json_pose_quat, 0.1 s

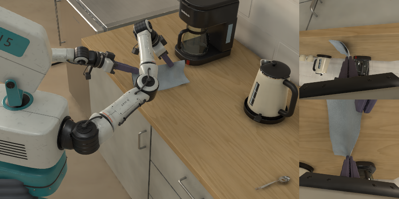R 697 -394 951, 35 -41 -84, 80 60 4, 2. L 601 -258 951, 45 -76 -46, 78 59 -21, 3. Camera -941 -681 2126, 75 17 -64, 25 -97 3
{"right": {"position": [0.697, -0.394, 0.951], "rotation": [0.262, 0.432, 0.856, -0.109], "gripper": 0.002}, "left": {"position": [0.601, -0.258, 0.951], "rotation": [0.419, 0.331, 0.787, -0.309], "gripper": 0.003}}

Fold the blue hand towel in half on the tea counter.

{"right": {"position": [0.711, -0.378, 0.938], "rotation": [0.270, 0.437, 0.853, -0.092]}, "left": {"position": [0.614, -0.243, 0.938], "rotation": [0.418, 0.331, 0.788, -0.309]}}
